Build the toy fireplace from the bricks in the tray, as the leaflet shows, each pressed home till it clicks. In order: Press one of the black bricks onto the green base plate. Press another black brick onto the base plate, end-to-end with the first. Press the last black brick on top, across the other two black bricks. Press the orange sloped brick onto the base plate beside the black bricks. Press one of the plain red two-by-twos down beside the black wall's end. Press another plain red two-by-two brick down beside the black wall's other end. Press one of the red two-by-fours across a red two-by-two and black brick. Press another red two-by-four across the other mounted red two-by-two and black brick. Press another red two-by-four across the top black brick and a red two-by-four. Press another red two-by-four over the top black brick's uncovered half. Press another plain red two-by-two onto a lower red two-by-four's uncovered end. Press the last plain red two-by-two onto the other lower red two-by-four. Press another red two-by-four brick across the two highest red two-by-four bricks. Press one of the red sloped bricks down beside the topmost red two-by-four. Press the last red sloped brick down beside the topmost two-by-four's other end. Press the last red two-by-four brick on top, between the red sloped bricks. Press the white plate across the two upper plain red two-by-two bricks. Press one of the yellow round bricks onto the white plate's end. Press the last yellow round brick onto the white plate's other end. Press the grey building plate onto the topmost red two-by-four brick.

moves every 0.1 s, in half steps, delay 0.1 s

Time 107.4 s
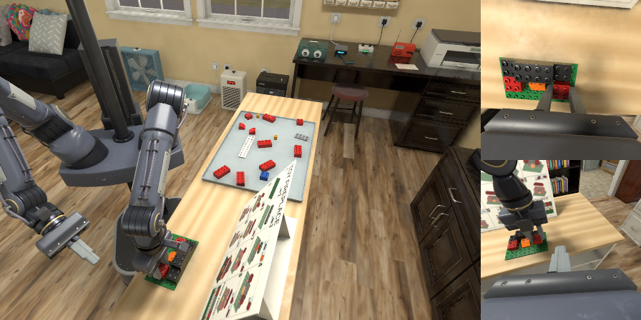C541 R410661336574553459451500413000e344564398 L445684343500600500467500405030e451586411

L504500501
L508502502
L506504502
hold
L499500502
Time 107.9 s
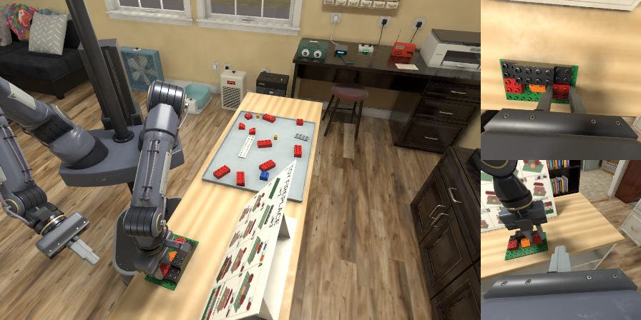C541 R410661336574553459451500413000e344564398 L446685343500600500468500405030e452587411

hold
hold
L499500502
hold
L499502502
L499502502
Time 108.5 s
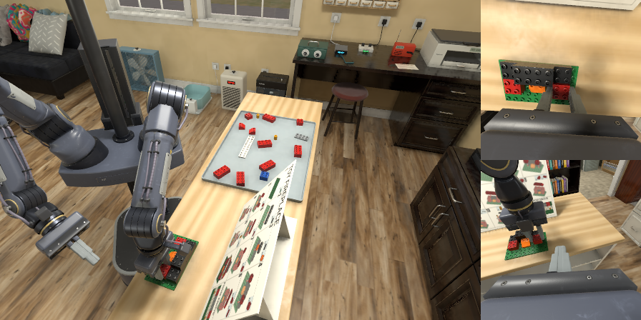C541 R410661336574553459451500413000e344564398 L446685343500600500468500405030e452587411

L501506502
L501506504
L499504504
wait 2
L499506504
L499510504
L501512502
